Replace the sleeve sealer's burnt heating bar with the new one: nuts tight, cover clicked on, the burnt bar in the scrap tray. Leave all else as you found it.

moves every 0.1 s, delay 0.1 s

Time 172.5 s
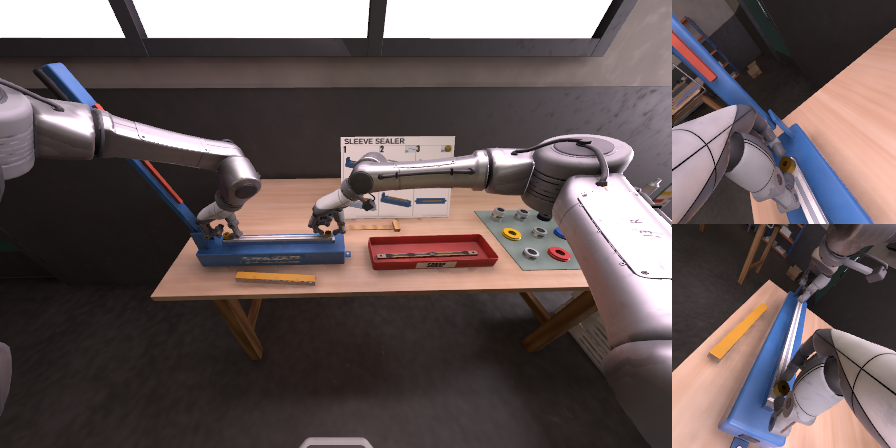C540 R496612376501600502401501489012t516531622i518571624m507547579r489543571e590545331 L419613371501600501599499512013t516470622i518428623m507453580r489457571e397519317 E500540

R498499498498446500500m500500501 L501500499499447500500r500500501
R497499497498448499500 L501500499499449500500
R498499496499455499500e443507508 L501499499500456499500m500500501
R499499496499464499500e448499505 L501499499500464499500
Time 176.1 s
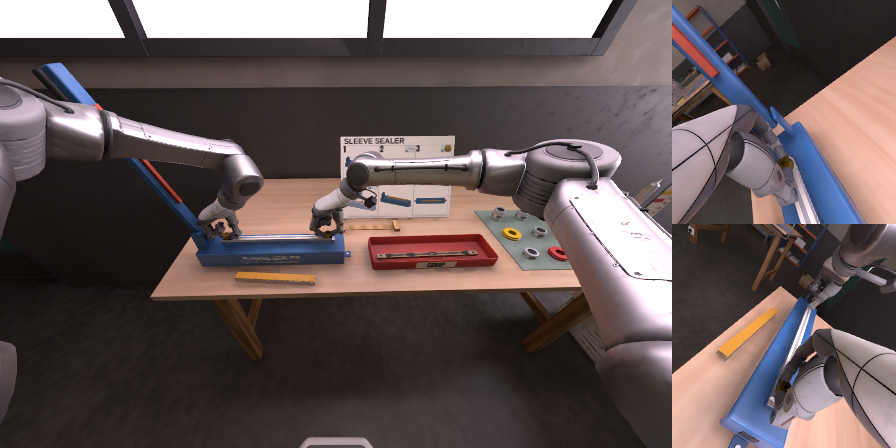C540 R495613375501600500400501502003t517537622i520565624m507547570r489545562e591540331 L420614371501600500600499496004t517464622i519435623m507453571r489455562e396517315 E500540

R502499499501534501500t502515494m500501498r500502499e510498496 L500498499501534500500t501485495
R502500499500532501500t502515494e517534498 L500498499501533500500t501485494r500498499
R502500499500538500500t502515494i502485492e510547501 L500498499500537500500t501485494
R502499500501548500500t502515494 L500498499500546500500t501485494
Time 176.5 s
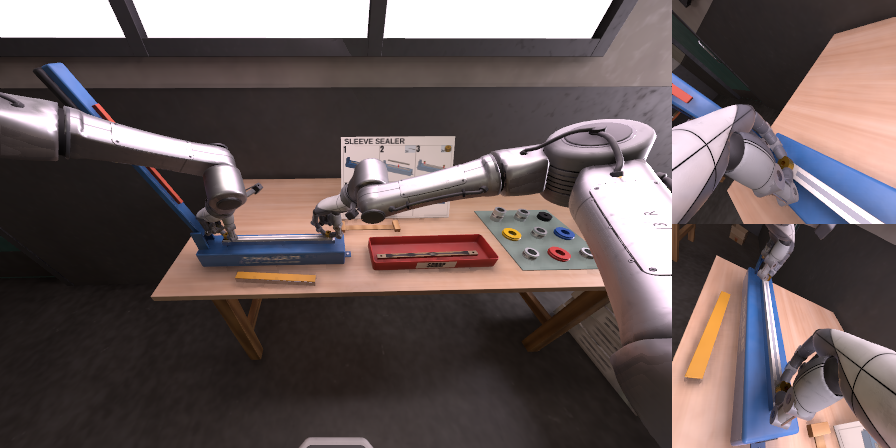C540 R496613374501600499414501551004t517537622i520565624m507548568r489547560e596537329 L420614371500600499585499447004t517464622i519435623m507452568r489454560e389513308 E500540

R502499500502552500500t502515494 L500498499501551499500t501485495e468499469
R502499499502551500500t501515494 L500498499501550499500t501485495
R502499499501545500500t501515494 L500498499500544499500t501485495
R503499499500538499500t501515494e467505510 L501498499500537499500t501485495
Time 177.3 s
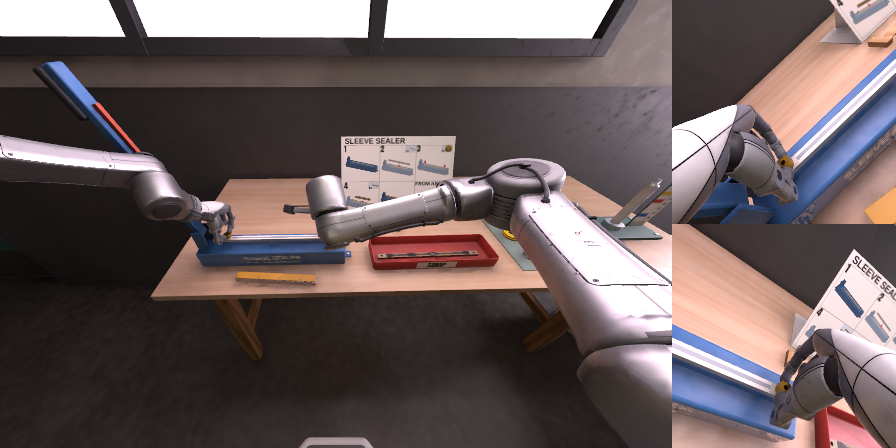C540 R496613374500600500519500598004t517537622i520565624m507548567r489547560e579551334 L420614371499600499480498402004t517463622i518434623m507452568r489453560e371514289 E500540

Lt501486494
R503499499500500500500 L502498499500500499500t501486495
Lt501486495
Lt500486495
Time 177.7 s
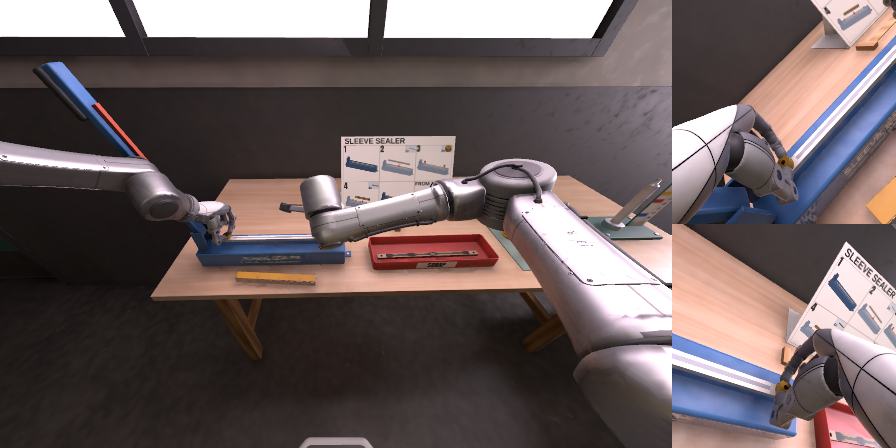C540 R496612374500600500522500598004t517537622i520565624m507548567r489547560e578551334 L420614371500600499477499403004t517463622i519434623m507452568r489453560e371515288 E500540

Lt500486494
Lt500486494
Lt500486494
L502497498t500486495
Lt500486495
Lt500486495
Lt501486494
Lt500486494
R501499499 Lt500486494
Lt500486494
Lt500486494
Lt500486494
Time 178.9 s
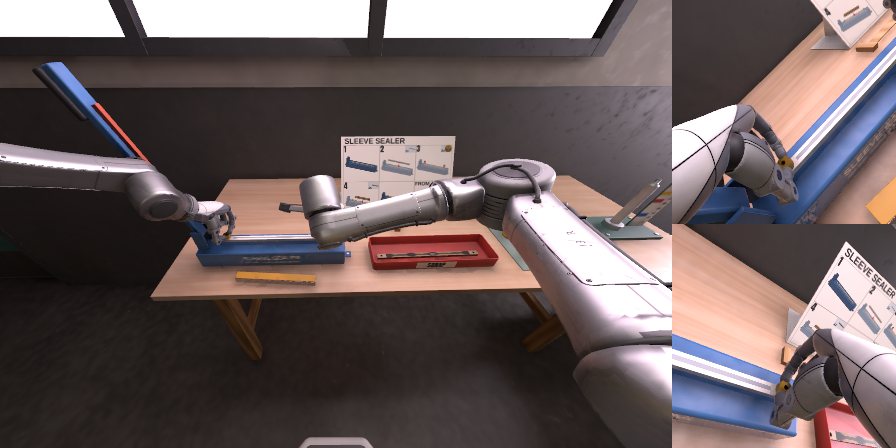C540 R495613374501600500521500598004t517537622i520565623m507548567r489547560e578551335 L420613371500600499477499403004t517463622i519434623m507452568r489453560e370515288 E500540

Lt500486495
Lt500486495
Lt500486495
Lt500486494
Ri501486493 Lt500487495i502514494
R502499499500499500500t501507498i500493497 L502497498500499500500t500493498i501507497
R503498498500497500500t500499500i501500500 L502497498500497500500t500500501i501500500
R504498498501492500500i501501500 L502498498500491501500t500501500i500499500
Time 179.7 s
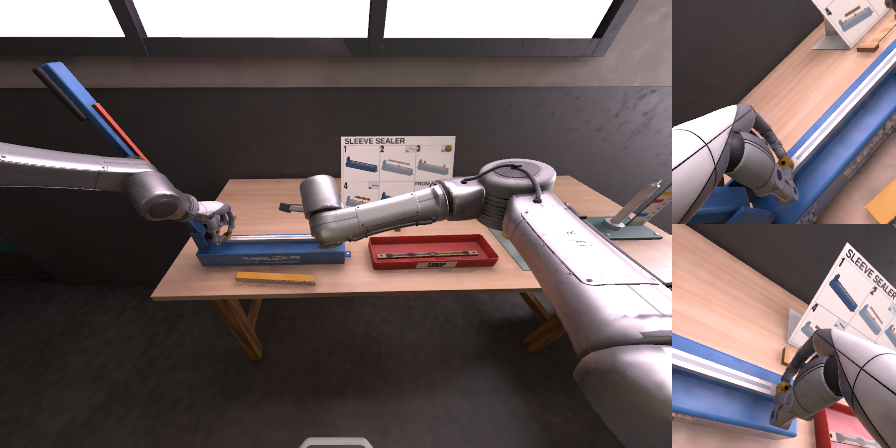C540 R496612374501600499519500598005t517536622i519566624m507548567r489547560e579551334 L420613371500600499479499402005t517464623i519434624m507452568r489453560e371514288 E500540

R504499499501485500500t500499500 L502499497500484501500
R503499499500475501500i500500499 L502499498500475501500t500501499i500500499
R501499499499465501500t500499500i500501500e528496493 L501499499500465501500t500502499i500499499
R500499499499455501500t499495500i500504500m500500501r500499501 L501499499500456501500t499504500i500497499
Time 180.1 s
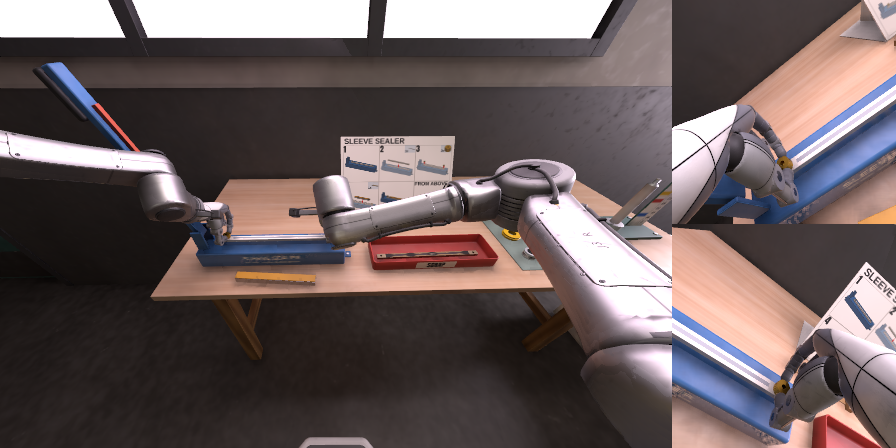C540 R496612374501600500492500600007t517535622i519568624m507548567r489547560e584551333 L420613371501600499508499400007t517465622i519432624m507452568r489453560e373512291 E500540

R500499499500448501500t499494500i499505500m500499506r500498505e531489489 L501499498500449501500i499496500e532498535
R501498499500448501500t499496500i498504500m500500507r500497507 L501499498500448501500
R501498499500452502500t500499500i499501500m500501508r500497507e510476495 L501499499500453502500t500502500i499500500m500501505r500502505
R500499499500456502500i499499500m500500506r500499506 L501500499499457502500i500501500m500502508r500503507
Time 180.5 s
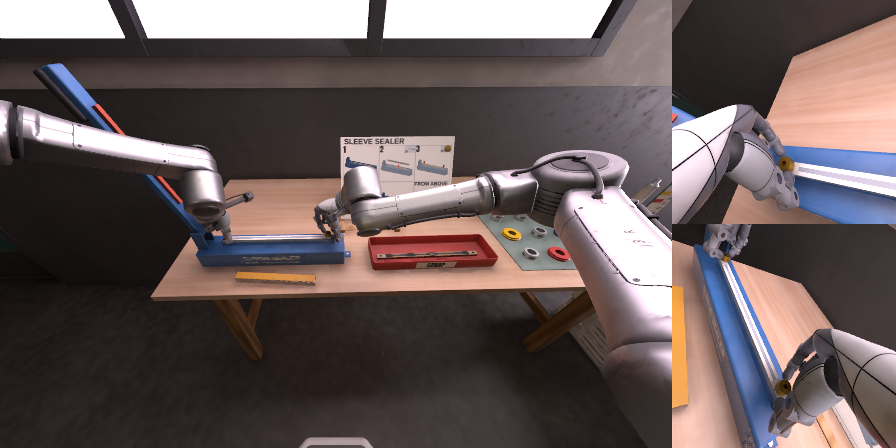C540 R496613374502600500422502563014t516530622i518572624m507548574r489544567e596543329 L419613371502600500577499436012t517468622i518428623m507452569r489454561e386512305 E500540

R500497501500460501500m500499505 L501500499499460501500m500501509r500502508
R500497501500463501500r500500503e489497504 L501500498499462501500m500500507r500501506e526510523
R498497499500464501500m500500502e491530506 L500500498499463501500r500501504
R499499498499458501500e484551508 L501499499499458501500m500500503
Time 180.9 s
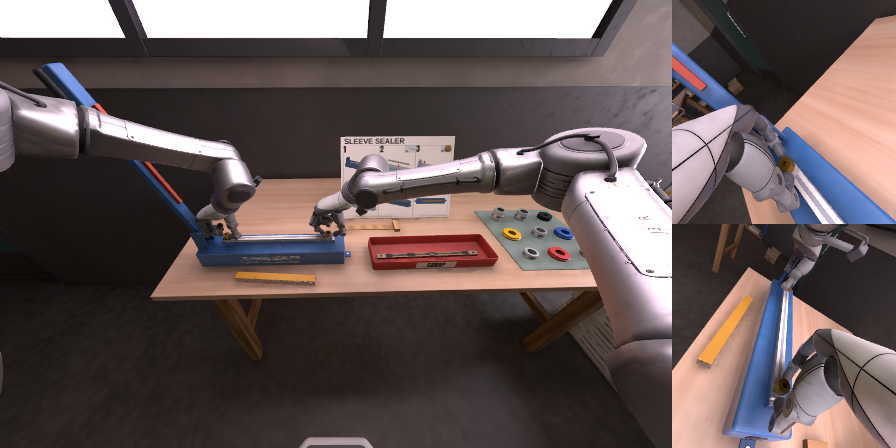C540 R496612376501600501401501511013t516530622i518571624m507547579r489543571e594542330 L420613371501600500599499489012t516470622i518429623m507453578r489456570e396516314 E500540

R500499498499450500500 L502499499499451500500
R499498498499446500500 L502500499500447500500r500500501
R497498497499446500500 L500501499500447500500
R497499496499452500500 L500500498499453500500e511522512
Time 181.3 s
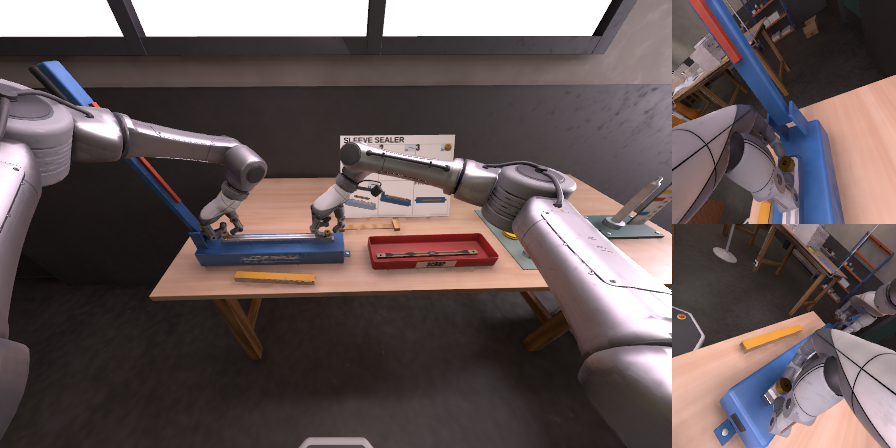C540 R495612376500600502415501448013t516530622i518572624m507547580r489543571e583553333 L420612371501600501585499552012t516470622i518429623m507453580r489457571e400521319 E500540

R498498496499461499500e446498506 L500499498499462500500
R500498497499471499500e454493504 L501499498500472500500
R501499498499480499500 L501500498500481500500
R500498498500489499500 L501499499500489500500
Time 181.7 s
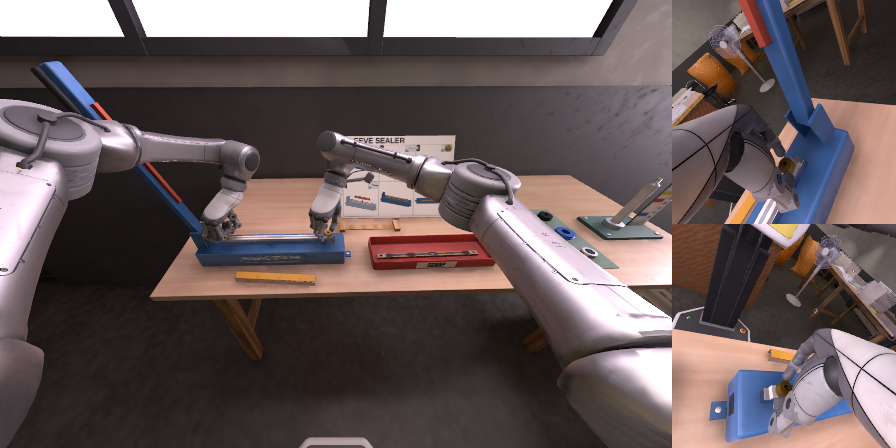C540 R495612375499600500452500412013t516530622i518572624m507547580r489543571e564553336 L420613370500600501548499588012t516470622i518429623m507453580r489457571e402528322 E500540

hold
R501499498
R501499498500499500500
hold
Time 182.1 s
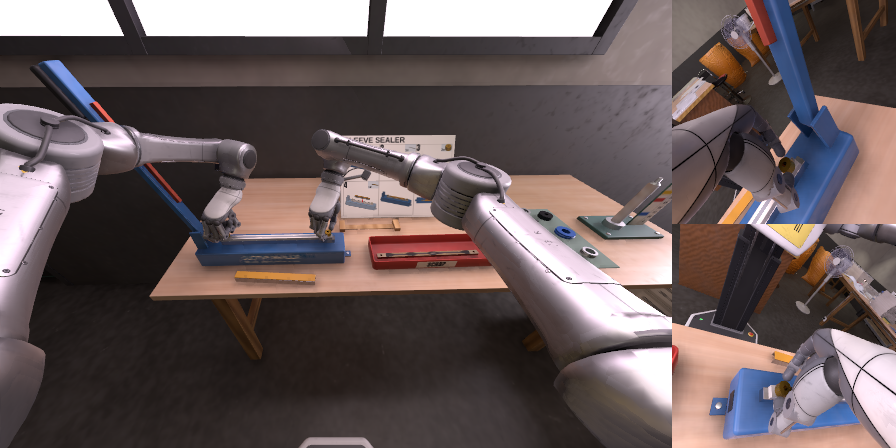C540 R495612375500600500458500409013t516530622i518572624m507547580r489543571e560552336 L420612371500600501542499591012t516470622i518429623m507453580r489457571e402530322 E500540

R501499499
hold
hold
R501499498500501500500t500502500i500498500 Lt500498500i500501500
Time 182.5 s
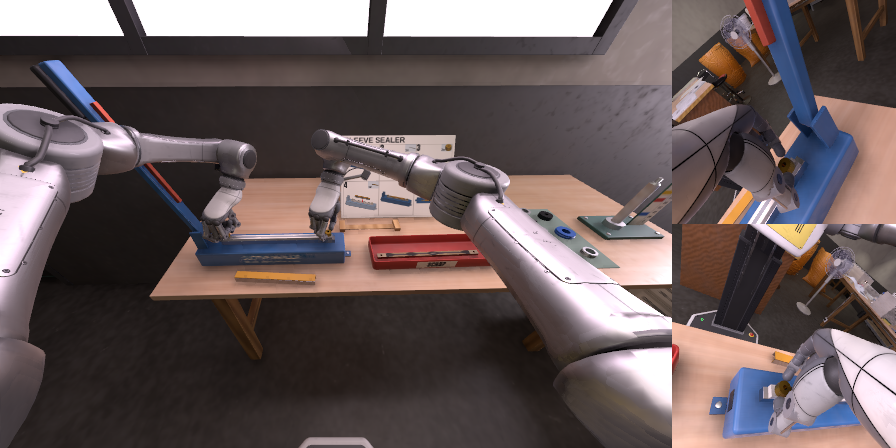C540 R495612375500600500459500409013t516530622i518572624m507547580r489543571e560552336 L420613371500600501543499591012t516470622i518429623m507453580r489457571e402530322 E500540

Rt501505500i501495500 L501499499500501500500t501495500i500504500
R501499498501502500500t501505500i501495500 L501499499500502500500
R501499499501503500500t501505500i501495500 L501499498500502500500t501495500i500504500
R501499499500503500500t501505500i500495500 L502499498500502500500t500501500i501504501
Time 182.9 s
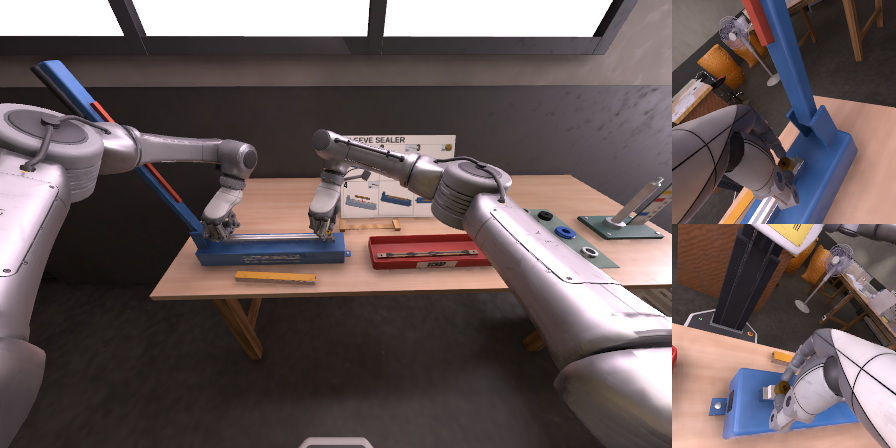C540 R495612375500600501456501410007t517535623i519567624m507547580r489543571e561552336 L420613371500600501544499590007t517466622i518433623m507453580r489457571e402530322 E500540

R501499498500502500500t501505500i500499500 L501499498500502500500t500501500i501504501
R501499498500503500500t501505498i501494497m500500499r500500499 L501499498500503500500t500497499i500502499
R501499498500505501500t501511495i502489494m500500497r500500497 L501499499500506500500t501489497i501507496m500500498r500500498
R501499498500511501500t502516493i503484491 L501499499500512500500t502484495i502511493m500500496r500500497
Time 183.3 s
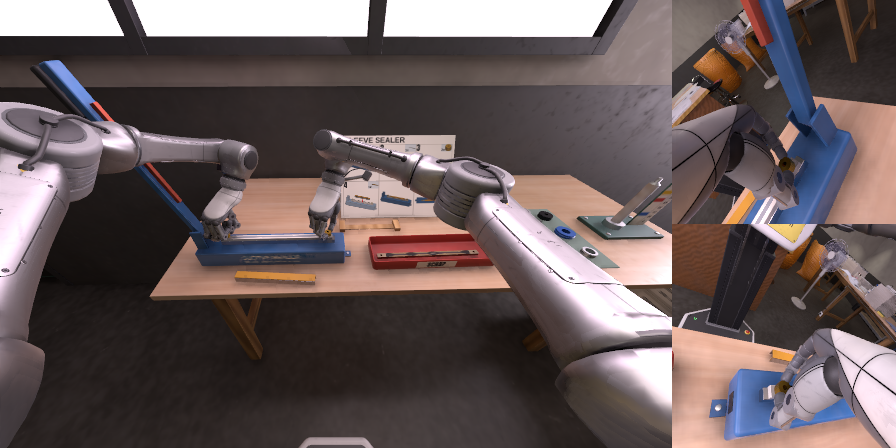C540 R495612375500600500451500413004t517536622i519566624m507547579r489543570e563553336 L420613371501600500549499587006t517466622i518434624m507453580r489457571e402529322 E500540

R502499499500519500500t501516494i502485493m500500497r500500497 L501498498500519500500t502483494i503514493r500500497
R502498499500528500500t501516494m500500497r500500497e531498496 L500498498501528500500t501484495m500500496r500500497
R502498499501537500500t501515495m500500497r500500497 L500498498501536500500t501485495m500500497r500500497
R502498499501545501500t501515494m500500497r500500497e547492492 L500498498500544501500t502485495i502514493m500500497r500500497
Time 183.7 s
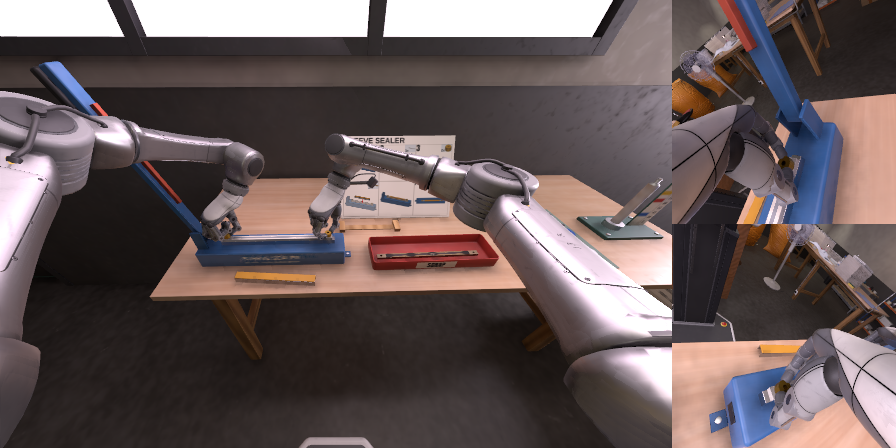C540 R495613375501600501421501438003t517537622i518565623m507547575r489543566e576553334 L420614370501600501580499561003t517463622i520435623m507453575r489457567e402525321 E500540

R502498499501550501500t501515495i503485493m500500497r500501497 L500498498500549501500t501485494m500500497r500500497
R502498499501548501500t501515494m500500497r500501497e539481489 L500498498500547500500t501485494m500500497r500499497
R502498499501543502500t501515495m500500497r500501497e524469492 L500498498500542500500t502485494m500500497r500499497
R502499499501540502500t501515494m500500497 L500498499501540500500t502485495m500500497r500499497
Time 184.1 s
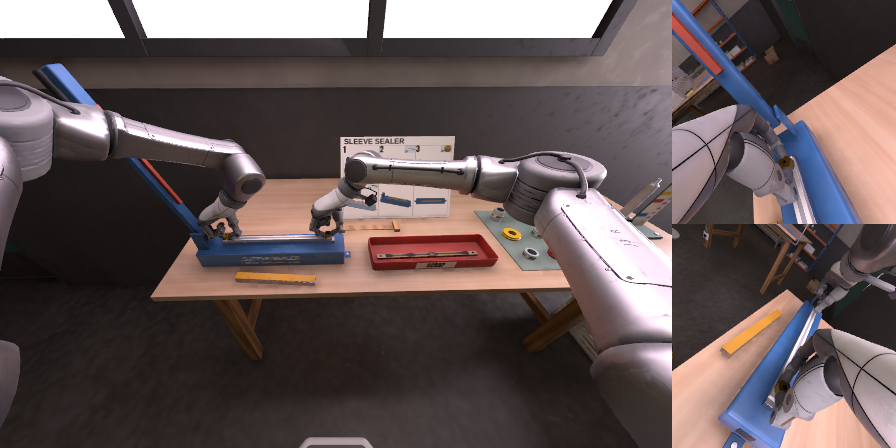C540 R495613375502600500400502503003t517537622i519565623m507547571r489544563e592543331 L420614371501600499600499496003t517463622i519435623m507453571r489456563e397517315 E500540

R502499498501539501500t501515494m500500497r500501498e511480494 L500498499501538500500t502485495m500499497r500499498
R501499497500537501500t501515494m500501498e513513496 L500498499500536500500t502485495r500499498
R501499498501537501500t501515494r500502499e514543498 L501498499500537500500t502485495m500499499r500498499
R502499498501544501500t501515495m500501499 L501498499500543499500t502485494m500499499
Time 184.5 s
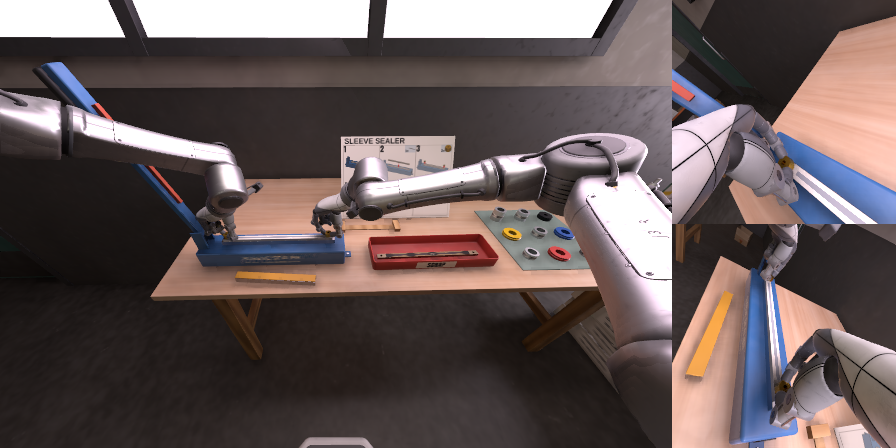C540 R496612375501600499413502550004t517537622i519565623m507548568r489545561e596539329 L420613371500600499586499449003t517463622i519435623m507452568r489455561e391513310 E500540

R501499498501551500500t501515495 L500498499501550499500t502486495e469497470
R500499498502552500500t501515495 L500498498501551499500
R501499498502548500500t501515494 L501498499501547499500
R501499498501542500500t501515494 L501498499500541499500
